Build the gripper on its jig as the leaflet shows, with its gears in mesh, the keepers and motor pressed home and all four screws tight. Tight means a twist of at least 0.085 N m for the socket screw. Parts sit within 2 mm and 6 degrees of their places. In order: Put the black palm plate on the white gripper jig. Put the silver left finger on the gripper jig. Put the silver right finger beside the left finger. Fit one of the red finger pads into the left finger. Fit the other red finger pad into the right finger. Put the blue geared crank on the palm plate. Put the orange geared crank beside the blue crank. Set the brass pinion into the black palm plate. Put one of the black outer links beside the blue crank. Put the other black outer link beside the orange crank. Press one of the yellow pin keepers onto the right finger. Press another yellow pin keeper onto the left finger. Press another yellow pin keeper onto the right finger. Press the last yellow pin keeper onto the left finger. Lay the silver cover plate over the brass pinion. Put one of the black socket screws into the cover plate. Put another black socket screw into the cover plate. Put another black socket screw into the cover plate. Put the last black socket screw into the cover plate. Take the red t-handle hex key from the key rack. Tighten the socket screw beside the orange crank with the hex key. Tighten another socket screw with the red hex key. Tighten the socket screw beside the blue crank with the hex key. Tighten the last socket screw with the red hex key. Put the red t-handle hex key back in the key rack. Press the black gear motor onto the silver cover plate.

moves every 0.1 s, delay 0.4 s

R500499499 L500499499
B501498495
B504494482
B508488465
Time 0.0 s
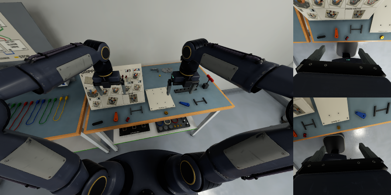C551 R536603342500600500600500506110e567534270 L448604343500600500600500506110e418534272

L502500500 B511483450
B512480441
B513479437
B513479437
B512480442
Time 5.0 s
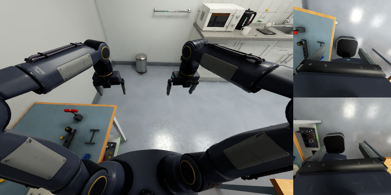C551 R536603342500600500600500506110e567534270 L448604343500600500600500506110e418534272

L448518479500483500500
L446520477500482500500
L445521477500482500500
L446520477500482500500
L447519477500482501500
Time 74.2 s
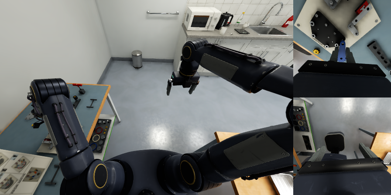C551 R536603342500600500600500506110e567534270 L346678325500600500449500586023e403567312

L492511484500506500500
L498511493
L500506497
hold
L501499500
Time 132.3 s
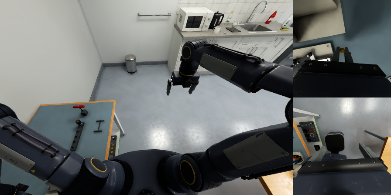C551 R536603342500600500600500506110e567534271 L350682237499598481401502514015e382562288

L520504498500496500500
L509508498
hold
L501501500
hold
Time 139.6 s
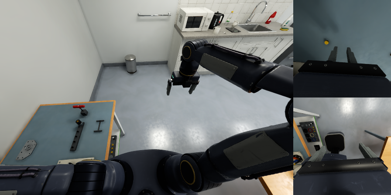C551 R536603342500600500600500506110e567534271 L306679204500600499497501600030e360585246

L501507498
L502502499500500500500
L501499500
hold
hold
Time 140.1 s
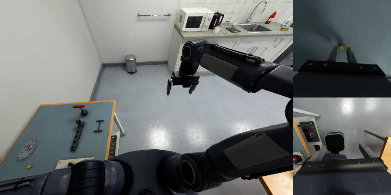C551 R536603342500600500600500506110e567534271 L306687193500600500505500600030e359592239

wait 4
L501499500
L501499501
hold
hold
hold
L501505500
L501512501
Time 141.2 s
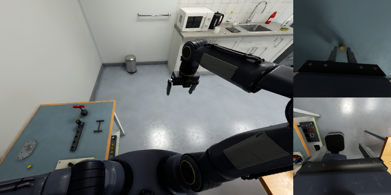C551 R536603342500600500600500506110e567534271 L306687193500600500505500600030e359592239

L501513501
L501509500
L501504500
L501501500
hold
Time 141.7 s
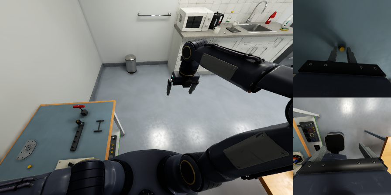C551 R536603342500600500600500506110e567534271 L306691194500600500505500600030e358595239

L501499500500500500470
hold
hold
hold
hold
hold
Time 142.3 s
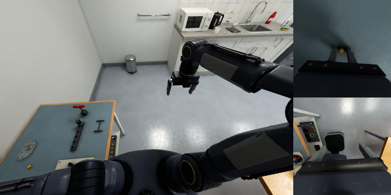C551 R536603342500600500600500506110e567534271 L306692194500600500505500600022e358595239

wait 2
L501489503
L500478509
L499474526
L498478544
L497484557500499500500
L500491560500498500500
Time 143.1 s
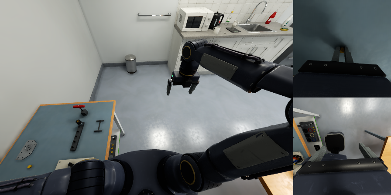C551 R536603342500600500600500506110e567534271 L306689195500600500505500600015e359591241

L508495561500498500500e509480541
L518495559
L531494554500498500500
L542494546
L549495539500498499500
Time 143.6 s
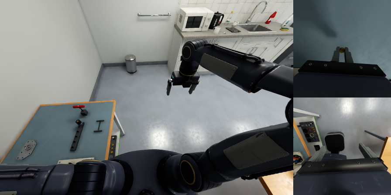C551 R536603342500600500600500506110e567534271 L306681218500600500503500600015e361581255

L553496534500498499500
L554496532500498499500
L554495532500498500500
L554495532500498500500
L554496532501498499500
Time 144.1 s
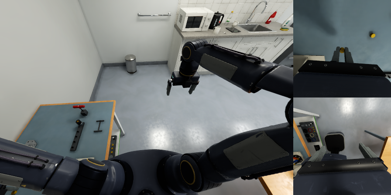C551 R536603342500600500600500506110e567534271 L327679247500600499500501600015e376561273

L553496530500498499500
L549497528
L540503523500499500500
L531509518
L517512510
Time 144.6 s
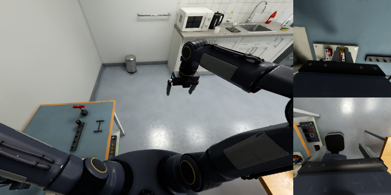C551 R536603342500600500600500506110e567534271 L356677264500600500496500600015e392547276

L507512503
L502507500501499500500
hold
L500500499
hold
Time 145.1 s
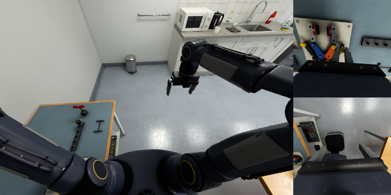C551 R536603342500600500600500506110e567534271 L372680274500600499494501600015e394547279

hold
hold
hold
hold
L500499498
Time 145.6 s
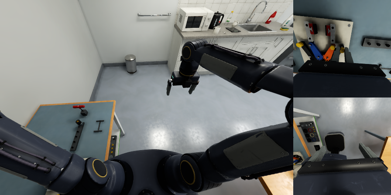C551 R536603342500600500600500506110e567534271 L373682274500600500494500600015e393547278

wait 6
L501502500
L500504500
L500504499
L500503499
L501503499
L501503499
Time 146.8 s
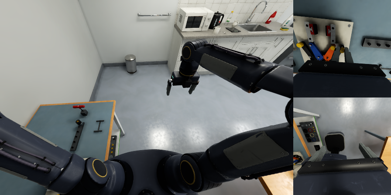C551 R536603342500600500600500506110e567534271 L373682274500600500494500600015e392548279

L501502499
L500502499
hold
hold
hold
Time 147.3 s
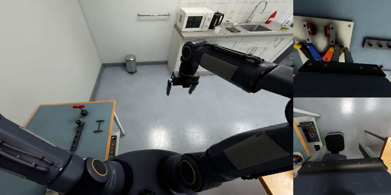C551 R536603342500600500600500506110e567534271 L372684274500600500494500600015e390549278

L500503499
L500505499
L500507499
L500508499
hold
hold
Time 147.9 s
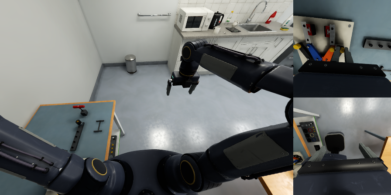C551 R536603342500600500600500506110e567534271 L372685274499600500494500600015e389550278

L500507499
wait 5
L500503499
L500500499500500499510
L501499499500500500509
hold
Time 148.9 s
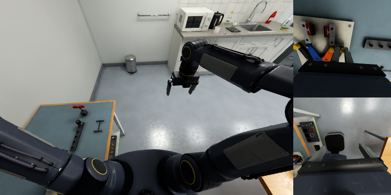C551 R536603342500600500600500506110e566534271 L372685274499600500494500600015e388550278

hold
L500499499
hold
hold
hold
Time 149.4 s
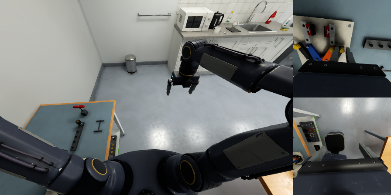C551 R536603342500600500600500506110e567534271 L372685274499600500494500600024e389550278

L500491499
L497482499500499500506
L483480499500497500500e516492508
L466483498500494500500
L451491497500491500500
L444498496500489500500
L442502496500489500500
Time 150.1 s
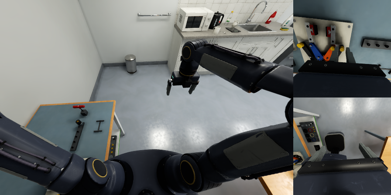C551 R536603342500600500600500506110e567534271 L369679274499600500492500600024e394547279

L442502496500489500500
L443502496500489500500
L443502496500490500500
L446504496500491501500
L453508497501491501500
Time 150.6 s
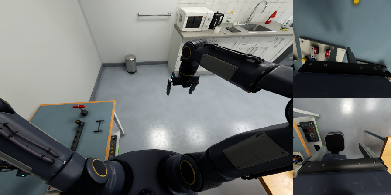C551 R536603342500600500600500506110e567534271 L340677273500600500473501596030e386557286

L464513498501493501500
L475517498500495501500
L488516499
L496512499
hold
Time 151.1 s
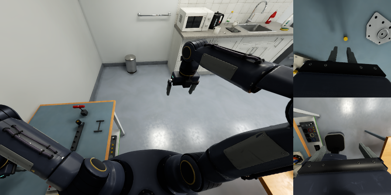C551 R536603342500600500600500506110e567534271 L313682272501600500457501590030e373575288

L500500499
hold
hold
hold
L501499499
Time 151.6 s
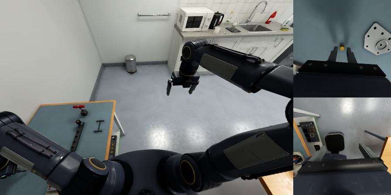C551 R536603342500600500600500506110e567534271 L309687272500600500455500589030e369581287

hold
hold
L501505499
L502511499
L502512499
L502509499
L501504499
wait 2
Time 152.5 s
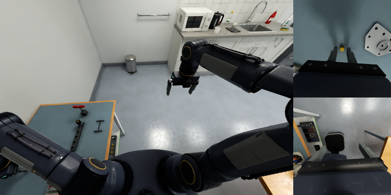C551 R536603342500600500600500506110e567534271 L309690272500600500455500589030e368583287

L501499500500500500470
hold
L501499499
hold
hold
hold
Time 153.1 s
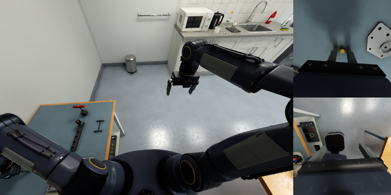C551 R536603342500600500600500506110e567534271 L309692272500600500455501589030e368584288

hold
hold
hold
hold
hold
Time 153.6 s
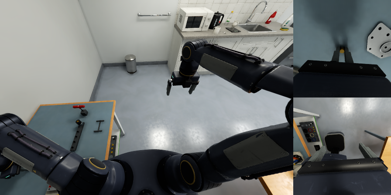C551 R536603342500600500600500506110e567534271 L309692272500600499455501589015e368584287

L503488498501499500500
L508478496501498500500e509483503
L523474491500494500500e516472504
L539475486500489500500
L550481481500486500500
L556488478499484500500
L558493477499484499500
L558493477500484499500
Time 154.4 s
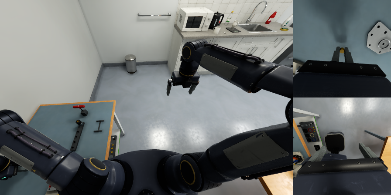C551 R536603342500600500600500506110e567534270 L316684269500600500449500586015e374572288

L558493477500484499500
L558493478500484499500
L555494479499485500500
L548496481499486500500
L539503484500489499500e504492487
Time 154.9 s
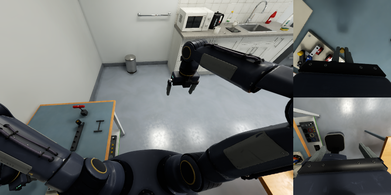C551 R536603342500600500600500506110e567534271 L345678257500600500426500567015e385555281

L530509488500492499500e495500489
L516512493500496500500e490505492
L506511497500498500500e489507495
L503507498e492506498
L501502499
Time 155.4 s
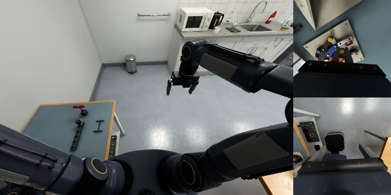C551 R536603342500600500600500506110e567534271 L371678247500600500412500547015e389548272

hold
hold
hold
hold
hold
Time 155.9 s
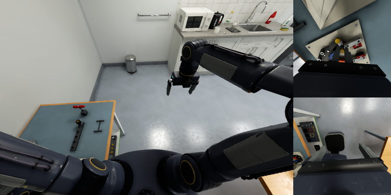C551 R536603342500600500600500506110e567534271 L374682246501600499410501544015e386550271

L501501499
L501503499
L501504499
L500504500
L500503499
L501503499
L501503500
L501502499
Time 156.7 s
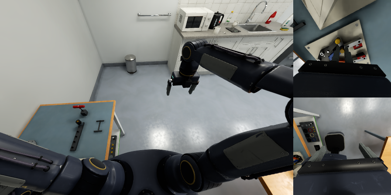C551 R536603342500600500600500506110e567534271 L374683246500600499410501544015e384551270

L500501499
hold
hold
L500503500
L500505500
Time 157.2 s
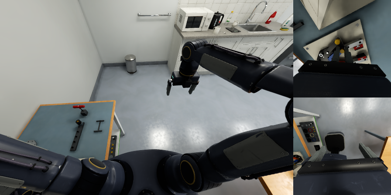C551 R536603342500600500600500506110e567534271 L374685246500600499410501544015e383552270

L500507499
L500508499
hold
hold
hold
hold
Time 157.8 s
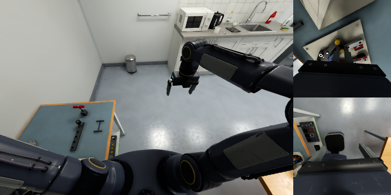C551 R536604342500600500600500506110e566534271 L374685246500600500410500544015e382553269

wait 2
L500503499
L500500499
L500498499
L501497499
hold
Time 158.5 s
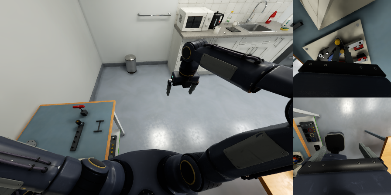C551 R536603342500600500600500506110e567534271 L374685246500600500410500544015e382553269

hold
L500499500
hold
hold
hold
hold
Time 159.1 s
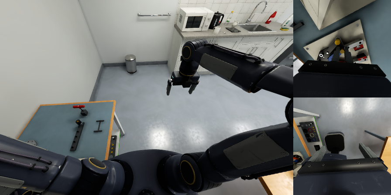C551 R536603342500600500600500506110e567534271 L374685246501600499410501544015e383552270

hold
hold
L501500499
L501502499501500500510
L501502499501500500509
L500500499500500500500
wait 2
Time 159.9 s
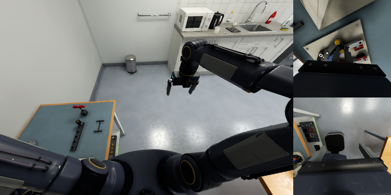C551 R536603342500600500600500506110e567534271 L374685246501600500410501544015e383553269

hold
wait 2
L500490500
L496480502500499500540
L482480511500497500540
L465485520500494500540
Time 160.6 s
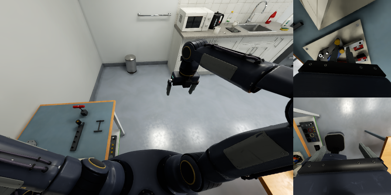C551 R536603342500600500600500506110e567534271 L374685246501600500410501544024e383553270

L452492527500492500540
L447498530500491500540
L446501531500491501540
L444501531500491501534
L446501530501491501500
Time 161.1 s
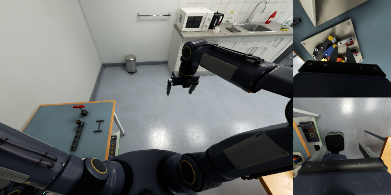C551 R536603342500600500600500506110e567534271 L363677252501600500408501539041e389551281

L445501531501491501500
L445501531501490501500
L445501531501490500500
L445501531501491501500e480541508
L445501530500491501500
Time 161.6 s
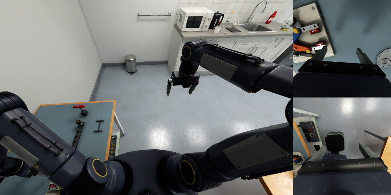C551 R536603342500600500600500506110e567534271 L334678270500600499403501523096e383567296

L447502529500491501500
L452505526501492501500
L462512520501494501500
L473517513501496501500
L484517508501497501500
